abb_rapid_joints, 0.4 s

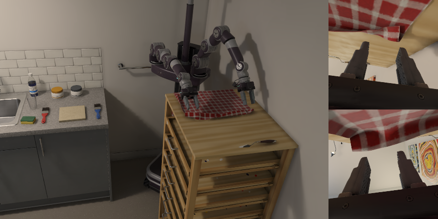R joints -49 85 -12 22 -10 18 11, 593 409 437, 64 66 -40, -72 70 0, 47. L joints 61 27 2 100 24 14 -30, 343 664 440, 38 49 -78, -79 61 0, 47. Torso joints 982. Camera 1979 1026 1334, -74 -43 -52, -53 85 5
T_ROB_R: MoveAbsJ [-49.1,85.5,-12.3,22.5,-10.0,18.1,10.7], vmax, fine, tool0;
T_ROB_R: g_MoveTo 47.1;
T_ROB_L: MoveAbsJ [61.5,26.9,1.7,100.2,23.9,14.1,-30.3], vmax, fine, tool0;
T_ROB_L: g_MoveTo 47.5;
Set_torso [981.9];

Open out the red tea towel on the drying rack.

T_ROB_R: MoveAbsJ [-49.1,84.8,-12.1,23.6,-10.4,17.4,11.1], vmax, fine, tool0;
T_ROB_L: MoveAbsJ [61.6,26.7,1.8,100.4,24.2,14.0,-30.7], vmax, fine, tool0;
